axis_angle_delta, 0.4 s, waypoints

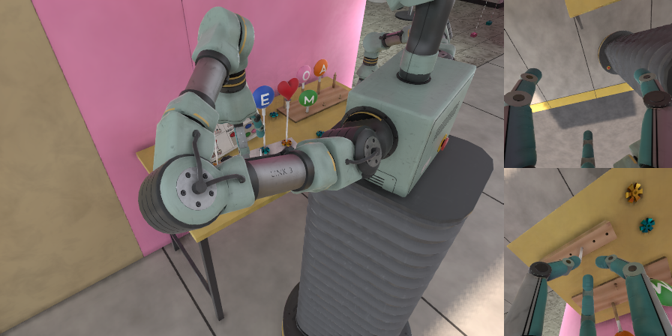R 385 -649 185, 0 1 -100, 97 25 0, 28, tips 0 -22 147, 19 11 146, -19 11 147. L 240 334 545, 0 1 -100, 0 -100 -1, 142, tips 0 82 147, 71 -41 147, -71 -41 147. Base. Camera -166 721 988, 51 -55 -66, -75 -66 -4

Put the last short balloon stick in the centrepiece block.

right position: -0.1 -2.3 -0.1; rotation: -0.83 -0.39 0.40 0.6; thumb: 0.0 0.0 0.0; index: 0.0 0.0 0.0; middle: 0.0 0.0 0.0
left position: 0.0 0.0 0.0; rotation: -0.08 0.97 0.23 0.3
base: 0.0 0.0 0.0
